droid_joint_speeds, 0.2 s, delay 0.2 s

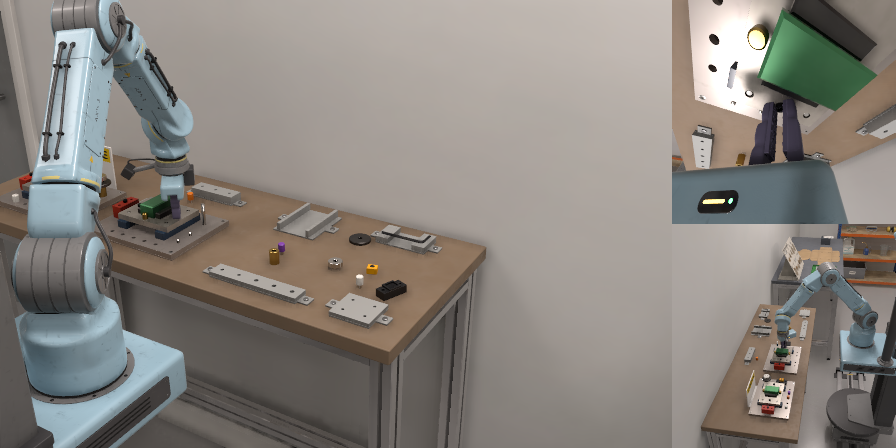R joints -30 37 -11 107 0 43 53, 516 187 56, 0 0 -100, 78 62 0, 8. Torso joints 530. Base. Camera -611 -850 743, 78 45 -43, 50 -87 0

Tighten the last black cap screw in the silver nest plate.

[-0.38, 0.08, -0.56, 0.03, 0.52, 0.10, 1.44, 1.00, 0.000, 0.000, 0.000, 0.00]
